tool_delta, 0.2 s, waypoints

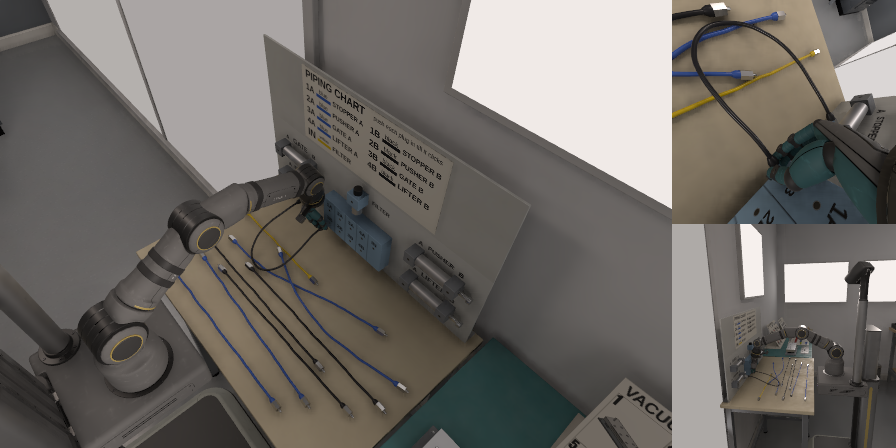R -34 985 850, 52 84 -15, -57 47 68, 7, tips 14 28 105, 20 47 106, 7 48 104. Base. Camera 1058, 0 75 66, 100 -1 0

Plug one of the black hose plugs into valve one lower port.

R497500500500500500493t503531484i496480490m498488494 B500500500
